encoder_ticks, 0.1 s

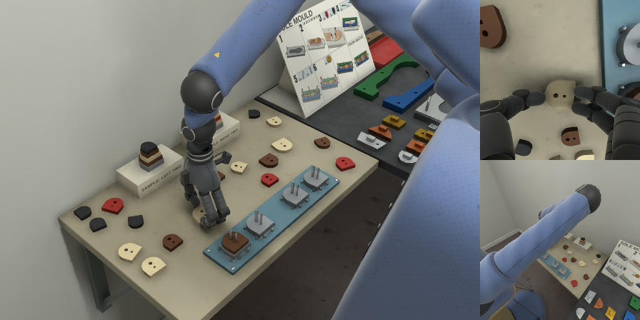R joints 111 11 -121 115 -58 8 21, 621 55 19, -1 0 -100, -98 19 1, 43, tips 0 -35 159, 15 31 160, -15 31 160. Torso joints 630. Base. Camera -119 675 967, 55 -55 -63, -71 -71 1
3311,2177,673,3352,1392,2144,2286,43,0,-35,159,15,31,160,-15,31,160,630,0,0,2048

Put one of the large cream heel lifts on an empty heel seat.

3341,2215,680,3398,1383,2155,2271,28,0,-30,157,15,26,159,-15,27,159,630,0,0,2048
